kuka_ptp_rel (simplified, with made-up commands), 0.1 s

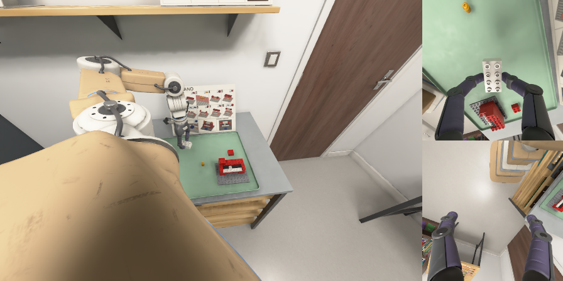R joints 149 27 -103 114 -84 54 84, 282 -200 456, 0 0 -100, 0 100 0, 126, tips 0 -74 146, 0 74 147. L joints 81 97 -97 111 -74 -5 -35, 205 552 128, 0 1 -100, 75 66 1, 27, tips 0 22 146, 0 -21 147. Torso joints 600. Base. Head 58 46. Camera 58 71 651, 37 59 -72, 84 -54 0

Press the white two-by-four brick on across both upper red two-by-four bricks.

L: PTP_REL {A1 0.45, A2 -4.10, A3 1.34, A4 0.67, A5 -2.10, A6 0.10, A7 6.60}
L: GRIP(11.7)
